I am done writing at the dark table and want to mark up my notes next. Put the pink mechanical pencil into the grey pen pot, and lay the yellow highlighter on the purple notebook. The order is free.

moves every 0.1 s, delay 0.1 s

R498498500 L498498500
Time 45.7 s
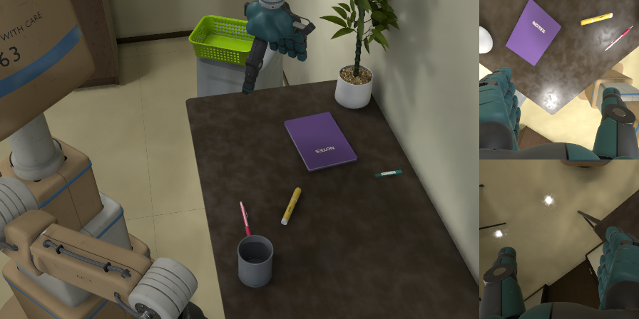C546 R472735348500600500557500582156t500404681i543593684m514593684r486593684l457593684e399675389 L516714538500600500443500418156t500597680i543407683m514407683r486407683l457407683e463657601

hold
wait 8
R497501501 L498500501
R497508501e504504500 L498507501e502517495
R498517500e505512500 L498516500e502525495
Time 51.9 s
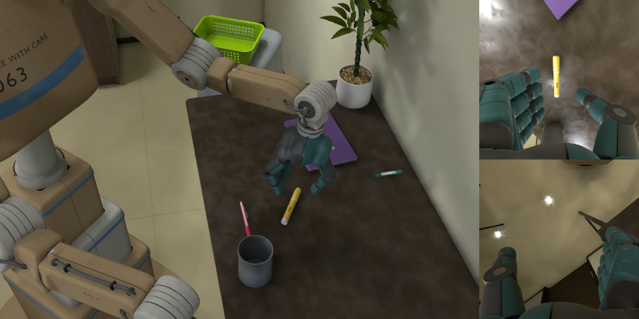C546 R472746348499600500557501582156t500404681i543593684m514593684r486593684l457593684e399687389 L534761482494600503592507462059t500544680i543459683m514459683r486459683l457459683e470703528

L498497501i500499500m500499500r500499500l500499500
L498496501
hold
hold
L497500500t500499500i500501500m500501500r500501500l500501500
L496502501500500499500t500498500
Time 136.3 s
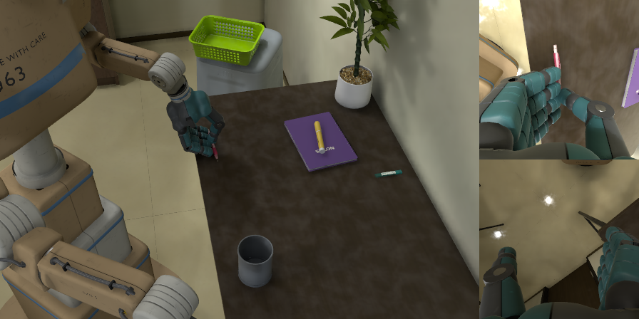C546 R471746348499600500557500582156t500404681i543593684m514593684r486593684l457593684e399686389 L474776536533594506593467516000t500511679i543491683m514491683r486491683l457491683e382715577

L504500500498499507500
L505500500498499508500
L505501501498498509500
L503502500498498510500t500502500
L502502500498498510500
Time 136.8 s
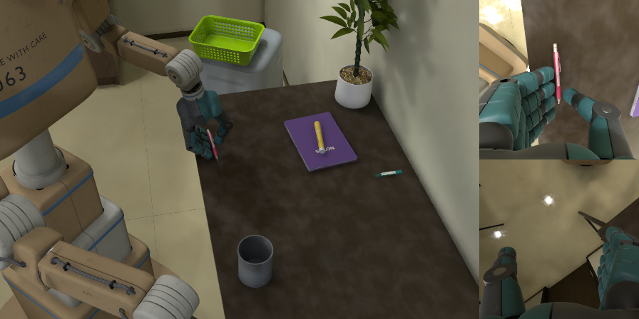C546 R471746348499600500557501582156t500404681i543593684m514593684r486593684l457593684e399686389 L476777536519598504596481520015t500521680i543481684m514481684r486481684l457481684e397715584

L502502500497498509500
L502503501497498509500
L501504501498499509500
L501505499499499506500
L500505499499500503500
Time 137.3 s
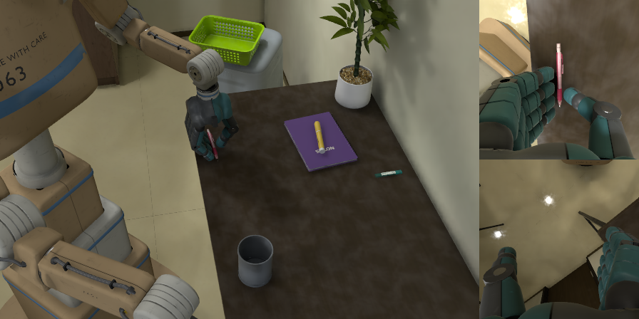C546 R471746348499600500557501582156t500404681i543593684m514593684r486593684l457593684e399686389 L478780536501600501597498524016t500522680i543481684m514481684r486481684l457481684e411712589

L499505499
L499504500
L499503500
L498502500
L498502500
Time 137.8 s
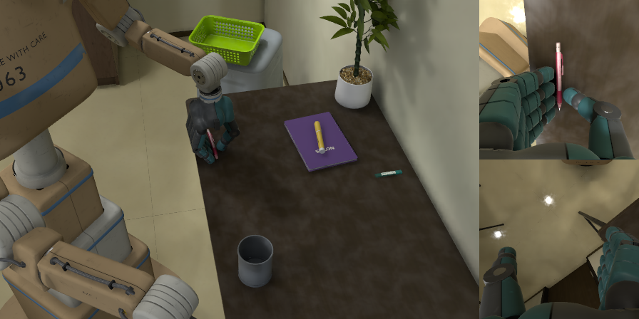C546 R471746348499600500557500582156t500404681i543593684m514593684r486593684l457593684e399686389 L478782536500600500597500524015t500522680i543481684m514481684r486481684l457481684e413713588

Lt500496500i500505500m500505500r500505500l500505500
hold
Li500505500m500505500r500505500l500505500
Lt500496500i500505500m500505500r500505500l500505500
Lt500496500i500505500m500505500r500505500l500505500
